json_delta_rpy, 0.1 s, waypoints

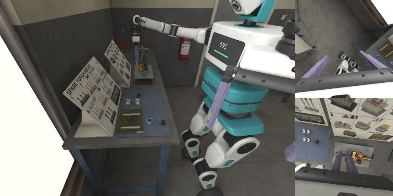R 481 -454 193, 0 1 -100, -8 -100 -1, 17. L 306 378 323, 0 0 -100, 76 -65 0, 128. Base. Camera 532 523 542, -11 -80 -59, -99 13 1

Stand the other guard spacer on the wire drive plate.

{"right": {"position": {"x": -0.3, "y": -67.6, "z": 9.0}, "rotation": {"roll": -0.3, "pitch": -0.2, "yaw": 0.0}, "grip": 0.10}, "left": {"position": {"x": 0.1, "y": -0.6, "z": 0.0}, "rotation": {"roll": 0.1, "pitch": 0.0, "yaw": -0.1}}}
